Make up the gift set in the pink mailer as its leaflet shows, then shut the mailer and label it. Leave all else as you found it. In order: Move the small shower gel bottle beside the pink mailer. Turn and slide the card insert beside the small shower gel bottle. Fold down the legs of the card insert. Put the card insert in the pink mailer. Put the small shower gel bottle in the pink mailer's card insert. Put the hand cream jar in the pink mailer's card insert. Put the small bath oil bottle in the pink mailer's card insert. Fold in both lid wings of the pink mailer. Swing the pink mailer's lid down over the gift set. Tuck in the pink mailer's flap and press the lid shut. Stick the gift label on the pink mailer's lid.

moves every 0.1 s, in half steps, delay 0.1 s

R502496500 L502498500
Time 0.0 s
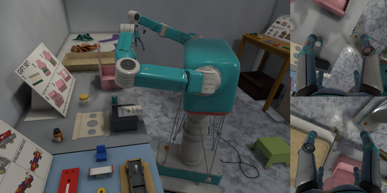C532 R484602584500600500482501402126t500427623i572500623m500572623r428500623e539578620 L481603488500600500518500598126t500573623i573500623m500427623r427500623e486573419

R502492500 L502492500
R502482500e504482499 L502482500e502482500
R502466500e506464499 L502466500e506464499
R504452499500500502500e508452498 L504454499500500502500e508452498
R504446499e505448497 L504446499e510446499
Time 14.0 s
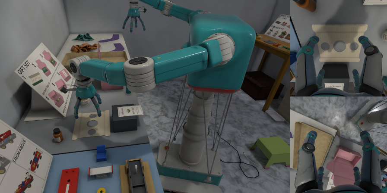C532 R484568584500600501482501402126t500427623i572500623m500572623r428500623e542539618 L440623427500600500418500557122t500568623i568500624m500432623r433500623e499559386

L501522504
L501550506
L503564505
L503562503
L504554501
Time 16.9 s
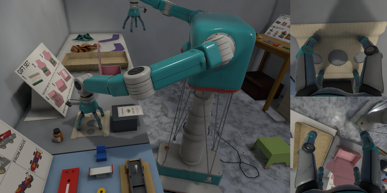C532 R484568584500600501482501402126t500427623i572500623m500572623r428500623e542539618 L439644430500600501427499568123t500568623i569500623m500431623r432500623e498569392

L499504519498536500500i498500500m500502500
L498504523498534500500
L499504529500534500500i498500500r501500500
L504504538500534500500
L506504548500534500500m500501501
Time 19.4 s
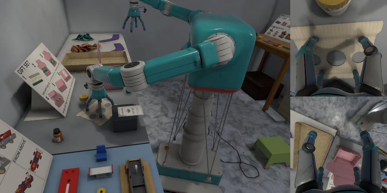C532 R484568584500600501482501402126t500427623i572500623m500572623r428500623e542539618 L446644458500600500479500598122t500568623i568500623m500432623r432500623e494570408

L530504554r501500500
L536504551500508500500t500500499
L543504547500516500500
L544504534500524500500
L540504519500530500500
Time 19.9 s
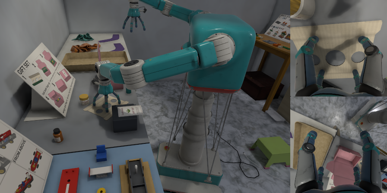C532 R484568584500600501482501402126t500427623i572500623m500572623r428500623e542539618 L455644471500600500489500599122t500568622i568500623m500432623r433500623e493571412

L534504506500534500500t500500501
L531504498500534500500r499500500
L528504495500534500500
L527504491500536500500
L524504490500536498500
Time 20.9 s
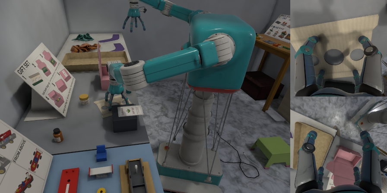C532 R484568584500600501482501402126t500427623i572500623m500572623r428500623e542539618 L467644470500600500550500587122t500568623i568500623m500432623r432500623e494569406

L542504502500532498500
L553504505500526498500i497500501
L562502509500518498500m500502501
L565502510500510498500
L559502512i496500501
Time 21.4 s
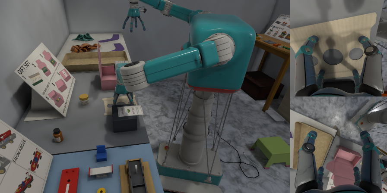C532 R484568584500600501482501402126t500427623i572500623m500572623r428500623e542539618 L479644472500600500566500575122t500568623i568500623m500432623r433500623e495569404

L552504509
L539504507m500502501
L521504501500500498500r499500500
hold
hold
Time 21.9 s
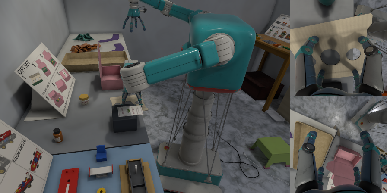C532 R484568584500600501482501402126t500427623i572500623m500572623r428500623e542539618 L486644474500600500566500575122t500567623i567500623m500432623r432500623e495570404

hold
Li497500502
hold
L506504499500502498500
L514504497500508498500
L522504496500512498500t500501501
L517504496499510496500t500501500i497500500
Lr500500501
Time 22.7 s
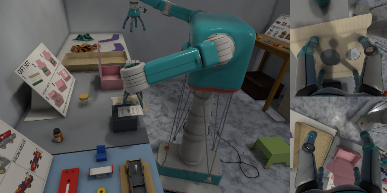C532 R484568584500600501482501402126t500427623i572500623m500572623r428500623e542539618 L489643473500600501570499571122t500568624i568500624m500432623r432500623e495570403

Li497500500
hold
L504500499500500498500r501500500
L504480499
L500456498
L492426500i501500500m500501500r500500499
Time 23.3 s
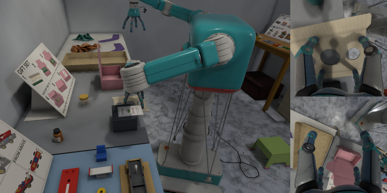C532 R483568584500600501482501402126t500427623i572500623m500572623r428500623e542539618 L489641473501600500571499571121t500568623i566500623m500433624r433500624e494568403

L490412501m500499500
L490420501
L494442500i501500500m500498499r499500500
L496466499
hold
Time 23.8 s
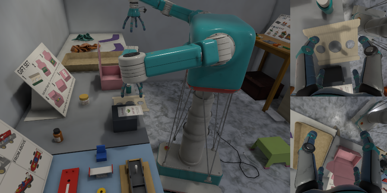C532 R484568584500600501482501402126t500427623i572500623m500572623r428500623e542539618 L486623473501600500571499571122t500568623i567500623m500432623r432500623e493558401

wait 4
L502498500
hold
hold
hold
L502470501
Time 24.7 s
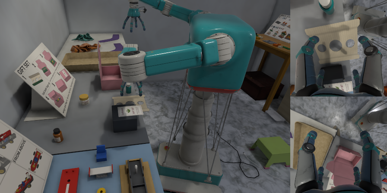C532 R484568584500600501482501402126t500427623i572500623m500572623r428500623e542539618 L486623473501600500571499571123t500568623i568500623m500432623r432500623e493558401

L502444501
L502436500
L502446500
L500466500
hold
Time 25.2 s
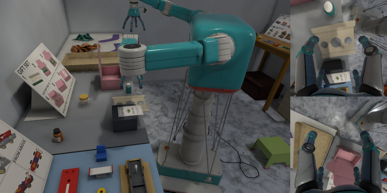C532 R484568584500600501482501402126t500427623i572500623m500572623r428500623e542539618 L486611473501600500571499571123t500568623i568500623m500432623r432500623e493552401

L502496500
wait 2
B500500503
B500500508
B500500516
B500500523
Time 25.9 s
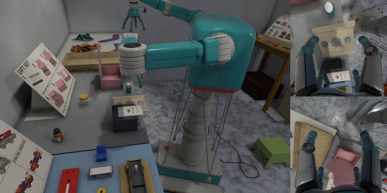C532 R482568583500600501483501401126t500427623i572500623m500572623r428500623e540539618 L487611472501600500570499571123t500568623i568500623m500432623r432500623e494552399

R501496498 B500501528
B500502533
B500503538
L501498498 B500505544
B500506549
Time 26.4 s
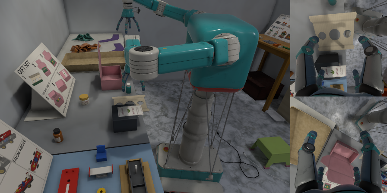C532 R471568569500600501497501400126t500427623i572500623m500572623r428500623e523539611 L490611459501600500559499580123t500568623i568500623m500432623r432500623e507552389

R500498498 B500508553
R500498498 B500510557
B500512559
R502496500 B499514563
B498516566
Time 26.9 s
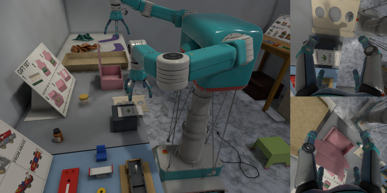C532 R455568542500600501519501402126t500427623i572500623m500572623r428500623e497539595 L498611440501600501540499592123t500568623i568500623m500432623r432500623e531552375

R502496500 B498518570
L501496498 B499521575
R499498496 B500524579
B500526580
B501529577
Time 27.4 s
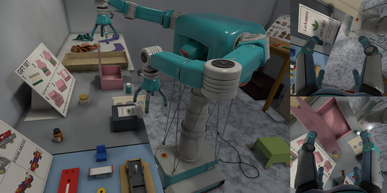C532 R445568508500600500544501410126t500427623i572500623m500572623r428500623e470539567 L513611420501600501515499599123t500568623i568500623m500432623r432500623e565552365

B502532581
B504535584
B505538582
B506540573
B506544565
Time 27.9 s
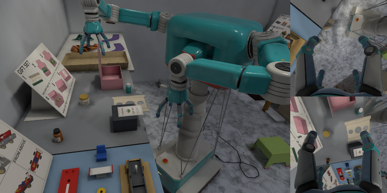C532 R446568456500600500574501432126t500427623i572500623m500572623r428500623e448539524 L542611400500600501478499598123t500568623i568500623m500432623r432500623e606552367

B506547561
B505550560
B505552559
R501496504 B505555556
B504557553
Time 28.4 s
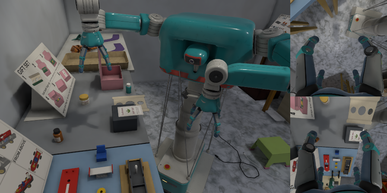C532 R459568415499600500590501457126t500427623i572500623m500572623r428500623e441539480 L567610390500600501450499587123t500568623i568500623m500432623r432500623e639552377

B503560550
B503562547
B503565543
B502567539
B501570535
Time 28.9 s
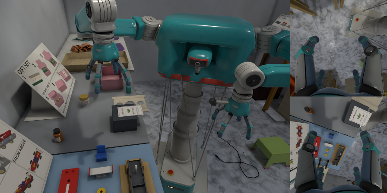C532 R476568387499600500598501479126t500427623i572500623m500572623r428500623e445539443 L587611387500600501432499573123t500568623i568500623m500432623r432500623e662552392

B501572529
L500498500 B501574525
B500576520
B499578514
R499496504 B499579508
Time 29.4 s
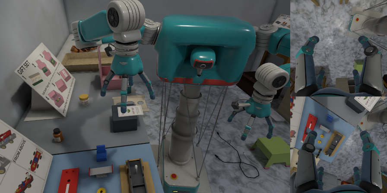C532 R495568366499600500600501497126t500427623i572500623m500572623r428500623e452539419 L604611387500600501419499559123t500568623i568500623m500432623r432500623e675552404

B499581502
B498582496
B497583490
B496583489
B491582502
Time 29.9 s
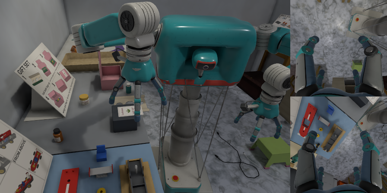C532 R495568365499600500600501498126t500427623i572500623m500572623r428500623e451539420 L604611385500600501419499559123t500568623i568500623m500432623r432500623e673552402

B482579521
B473578524
R501494506 B464578524
B455577524
B447576524
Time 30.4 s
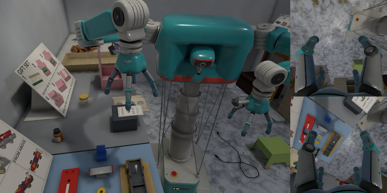C532 R493568379499600500600501495126t500427623i572500623m500572623r428500623e451539435 L603611396500600501421499561123t500568623i568500623m500432623r432500623e674552415

B439575524
B434573524
B429572524
B427571524
B425570523
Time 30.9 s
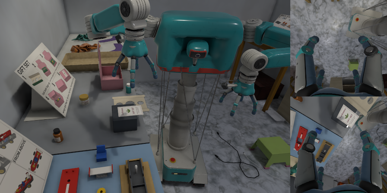C532 R494567410499600500600501495126t500427623i572500623m500572623r428500623e453539468 L604611428500600501421499561123t500568623i568500623m500432623r432500623e675552448

B426569523
B428568523
B432566523
B438566523
B445565523
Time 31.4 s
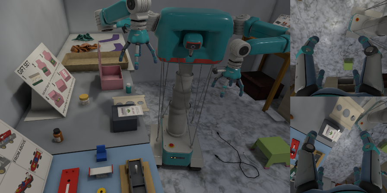C532 R496567448499600500600501495126t500427623i572500623m500572623r428500623e454539501 L606611466500600501421499561123t500568623i568500623m500432623r432500623e677552481

B453564523
B462564523
B472564523
B483564523
B492564520
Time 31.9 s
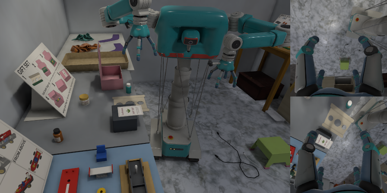C532 R497567463499600500600501495126t500427623i572500623m500572623r428500623e455539516 L607610481500600501420499561123t500568623i568500623m500432623r432500623e677552496

B498564511
R504498499 B505565478
R492498502 L494496500 B509565448
L490494502 B512564432
R498494507 B514561423
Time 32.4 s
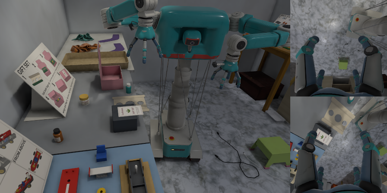C532 R498568457499600500600501497126t500427623i572500623m500572623r428500623e455539511 L608610476500600501420499560123t500568623i568500623m500432623r432500623e677552490

B516559414
L498498499500502500500 B519556405
R496498501 B521553400
B523549398
L500498500 B525545394
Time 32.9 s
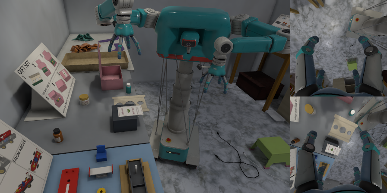C532 R471567470499600500596501472126t500427623i572500623m500572623r428500623e443539531 L582610460500600501438499579123t500568623i568500623m500432623r432500623e655552458

R498498500500502500500 B526542391
B527538391
L500496502 B527534393
B527530395
R498498500 B526527398
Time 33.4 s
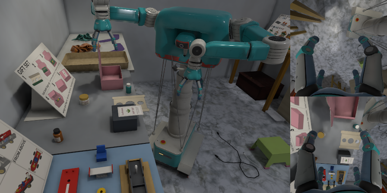C532 R448567489499600500585501447126t500427623i572500623m500572623r428500623e437539558 L552611450500600501461499592123t500568623i568500623m500432623r432500623e617552427

B525524405
B523521412
B521518419
B518516427
B515514436
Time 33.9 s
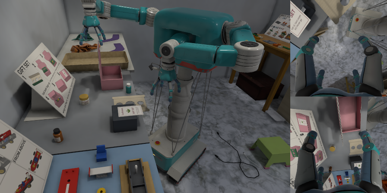C532 R431568509499600500570501429126t500427623i572500623m500572623r428500623e437539579 L524611448501600501483499598123t500568623i568500623m500432623r432500623e585552411

B512512450
R502496500500498500500 B508510466
hold
L505496503
R504496501 L505496503500498500500
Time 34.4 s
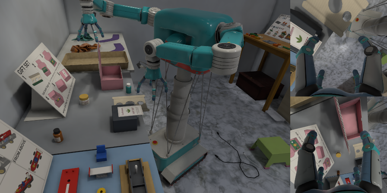C532 R427567522500600500562501422126t500427623i572500623m500572623r428500623e440539589 L512610451501600501494499600123t500568623i568500623m500432623r432500623e571552408

L502498500
hold
hold
hold
Li501500500 B500500500
